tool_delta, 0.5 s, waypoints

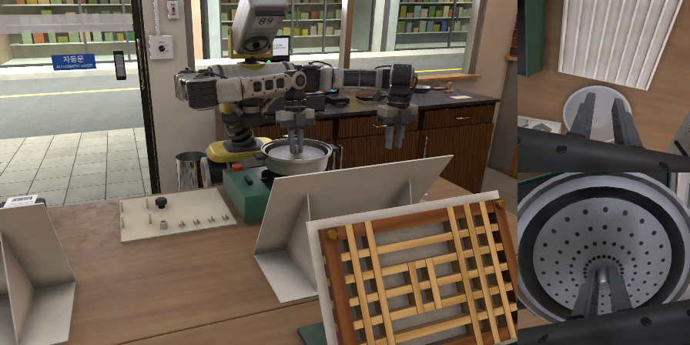R 113 407 1248, 5 99 -13, 95 0 30, 15. L 410 390 1236, 0 100 1, 95 0 30, 24. Base. Camera 564, 0 36 93, 100 1 0

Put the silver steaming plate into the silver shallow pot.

R502500512501500501485 B500500500
